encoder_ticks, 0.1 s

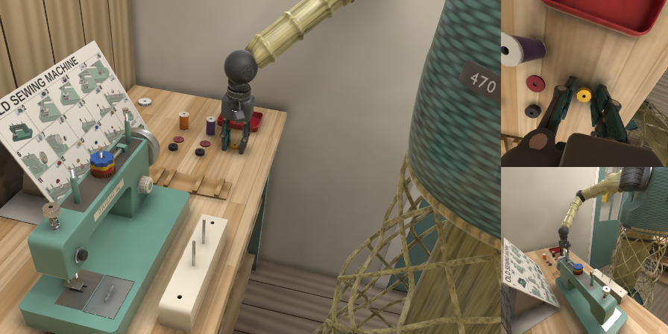R joints 101 130 37 115 60 54 -52, 141 -677 19, 0 0 -100, -77 64 0, 37. Torso joints 846. Base. Camera 634 266 694, -41 -70 -58, -89 45 9
3198,3532,2466,3358,2727,2666,1453,37,846,0,0,2048

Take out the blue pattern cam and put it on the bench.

3199,3531,2466,3358,2726,2667,1454,36,846,0,0,2048
